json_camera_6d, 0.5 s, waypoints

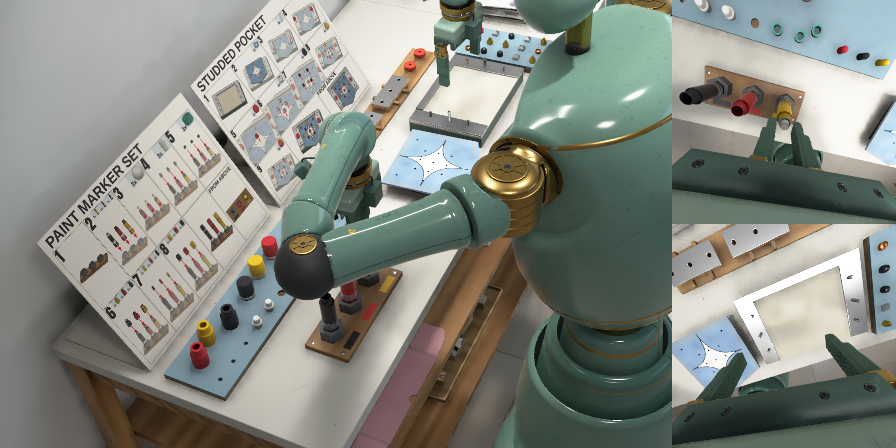R 251 -323 2073, 11 71 69, 58 -62 53, 110. L 41 9 1773, 11 71 69, 43 -66 61, 22. Base. Camera 1379, -11 -71 -69
{"right": {"position": [0.251, -0.323, 2.073], "rotation": [-0.808, -0.341, 0.481, 0.578, -0.616, 0.534], "gripper": 0.110}, "left": {"position": [0.041, 0.009, 1.773], "rotation": [-0.895, -0.230, 0.382, 0.432, -0.662, 0.613], "gripper": 0.022}, "base": [0.000, 0.000, 0.000]}

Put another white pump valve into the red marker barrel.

{"right": {"position": [0.251, -0.323, 2.073], "rotation": [-0.808, -0.341, 0.481, 0.578, -0.616, 0.534], "gripper": 0.110}, "left": {"position": [-0.104, 0.051, 1.747], "rotation": [-0.895, -0.230, 0.382, 0.431, -0.662, 0.613], "gripper": 0.022}, "base": [0.000, 0.000, 0.000]}
